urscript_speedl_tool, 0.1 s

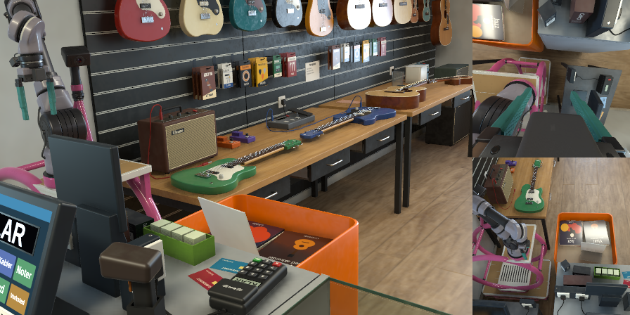R -603 257 1550, 0 100 0, -64 0 -77, 80. Camera 1540, -1 27 96, 100 6 0

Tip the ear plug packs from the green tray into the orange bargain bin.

speedl(in_tool([0.068, 0.002, 0.020, 0.01, 0.08, 0.00]), a=5)
rq_move(0)
